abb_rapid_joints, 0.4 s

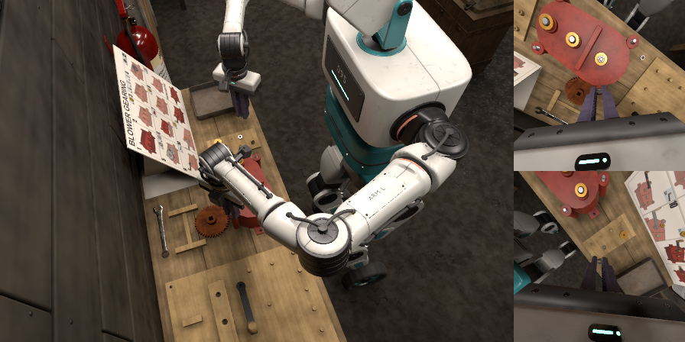R joints 91 55 -91 127 -90 89 -156, 357 -202 948, 0 0 -100, 75 -67 0, 12. L joints 95 27 -103 95 94 -79 -71, 468 102 915, 0 0 -100, -68 74 0, 14. Torso joints 383. Base. Camera 459 559 1824, -8 -52 -85, -96 27 -7
T_ROB_R: MoveAbsJ [90.5,54.5,-90.7,126.5,-89.7,89.4,-156.2], vmax, fine, tool0;
T_ROB_R: g_MoveTo 12.0;
T_ROB_L: MoveAbsJ [95.4,27.1,-103.2,94.6,94.2,-79.1,-70.9], vmax, fine, tool0;
T_ROB_L: g_MoveTo 13.6;
Set_torso [382.9];
Set_base [0.0,0.0,0.0];

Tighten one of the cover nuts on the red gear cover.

T_ROB_R: g_MoveTo 0.0;
T_ROB_L: g_MoveTo 24.6;
